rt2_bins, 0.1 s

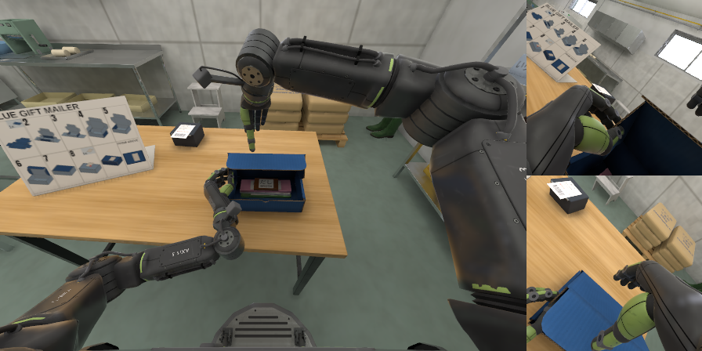R 527 37 258, -11 0 -99, 98 14 -11, 94, tips 15 -8 124, 21 101 125, 4 101 125, -13 102 122, -28 101 104. L 500 110 139, 94 -32 -10, -34 -91 -25, 0, tips 17 -43 122, 21 -57 124, 5 -54 124, -12 -49 119, -28 -55 109. Base. Head 0 46. Camera 102 1 540, 70 0 -72, 0 -100 0

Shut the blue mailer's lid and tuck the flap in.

0 128 127 124 128 128 128 7 128 128 128 128 128 128 128 128 128 128 128 128 128 128 128 128 128 128 128 128 128 255 128 128 128 128 128 128 128 128 128 128 128 128 128 128 128 128 128 128 128 128
